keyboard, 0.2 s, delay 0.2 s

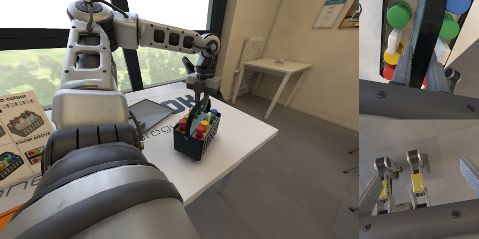R 369 145 -91, 0 100 0, 53 0 -85, 110. L 84 241 416, 0 100 -1, 84 0 -54, 19. Base. Head 58 36. Camera 1192, 0 59 81, 100 0 0

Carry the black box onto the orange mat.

L> d1 r13 x19
